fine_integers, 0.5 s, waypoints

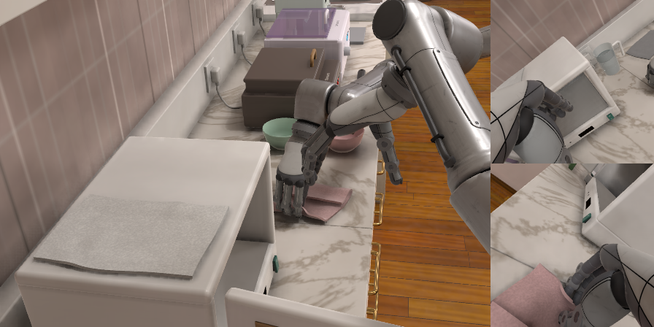R 648 -16 18, 10 -4 -99, 24 97 -2, 16, tips 16 33 134, 25 67 136, 6 65 135, -11 66 131. L 514 254 273, 0 0 -100, -100 0 0, 104, tips 9 10 133, 25 -112 135, 6 -113 135, -11 -113 131. Camera 468 1031 740, 23 -84 -50, -97 -22 -7
64796,-1601,1783,3689,30154,-456,1632,1573,3348,13428,2499,6697,13590,630,6503,13540,-1122,6642,13143,51447,25385,27258,22206,-22191,-8,10370,877,992,13309,2491,-11246,13485,649,-11257,13531,-1139,-11319,13131

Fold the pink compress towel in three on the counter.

64806,-1670,1555,3689,30165,-504,0,1860,5880,12543,2293,5007,13031,632,5624,13220,-1120,5721,13147,51494,25370,27248,22215,-22200,-11,10370,877,992,13309,2491,-11246,13485,649,-11257,13531,-1139,-11319,13131
